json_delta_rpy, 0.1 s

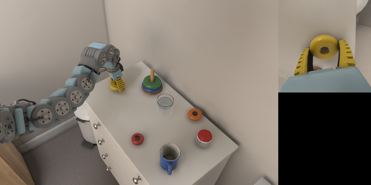R 595 -421 16, 4 -11 -99, 95 31 0, 76. Base. Camera -307 -343 948, 65 -14 -74, -23 -97 -2

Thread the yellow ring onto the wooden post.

{"arm": {"position": {"x": 0.4, "y": 0.0, "z": 3.6}, "grip": 0.79}}
